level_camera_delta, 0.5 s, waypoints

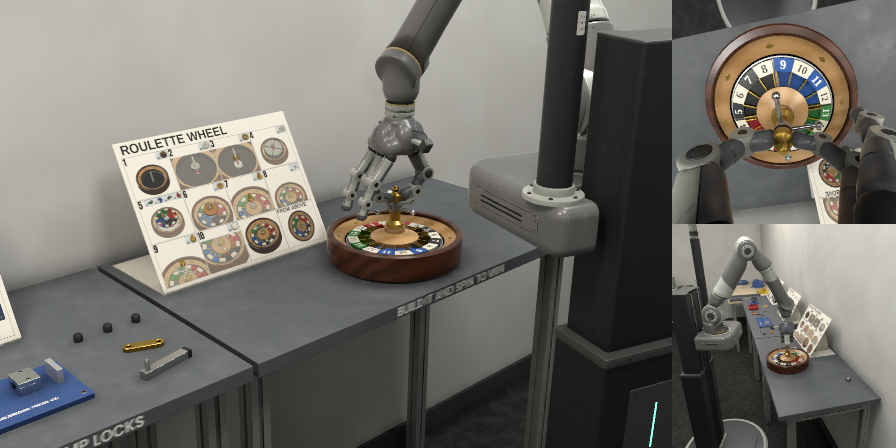R 121 573 1688, -3 100 1, -87 -2 -49, 19, tips 0 -23 157, 30 95 176, 0 19 159, -30 94 176. Base. Camera 701, 0 35 94, 100 0 0

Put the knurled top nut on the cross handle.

R500502502501624500485t500513494i500500500m500479489r500500500 B499500500
